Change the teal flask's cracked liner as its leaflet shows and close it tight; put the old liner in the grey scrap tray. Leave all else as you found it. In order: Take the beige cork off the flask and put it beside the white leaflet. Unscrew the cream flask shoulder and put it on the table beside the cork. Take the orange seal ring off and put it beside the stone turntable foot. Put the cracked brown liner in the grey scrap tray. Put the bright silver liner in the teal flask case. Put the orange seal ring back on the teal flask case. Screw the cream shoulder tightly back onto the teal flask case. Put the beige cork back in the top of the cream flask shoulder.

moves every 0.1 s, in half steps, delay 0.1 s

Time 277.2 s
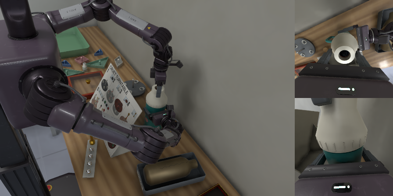C540 R522695464462517591592500539103e507632350 L523668461500600500513500401077e454578484

L496498500500394500500e505506494
L497498501500394500500e505508494
L496498503500394500500e504502493
L496498500500394500500e504502493
L496500500500394500500e503504495
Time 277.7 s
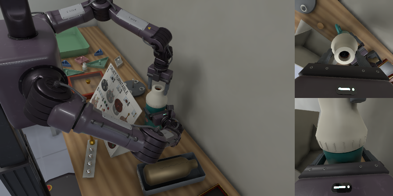C540 R522695464462517591592500539103e507632350 L523668461499600500592500461077e454578484

L496500500500392500500e505508496
L497498501500392500500e505506496
L497498501500394500500e503502495
L496500500500394500500e504502493
L496498500500394500500e505508496
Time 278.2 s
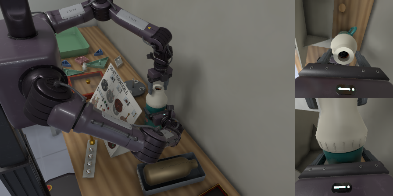C540 R522695464462517591592500539103e507632351 L523668461500600500581500559077e454578484

L496498500500402500460e505506496
L495500502500440500460
L496498500500480500460
hold
L497498501500500500460
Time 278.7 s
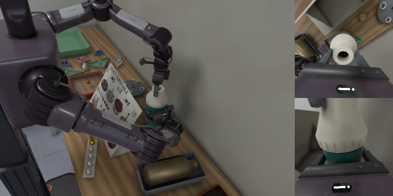C540 R522695464462517591592500539103e507632351 L523668461500600500525500597064e454578485

L496498503500500500490
L496498503500504500490
L496498503501522498490
L497498501501548498500
L497498501500576500500e503484481
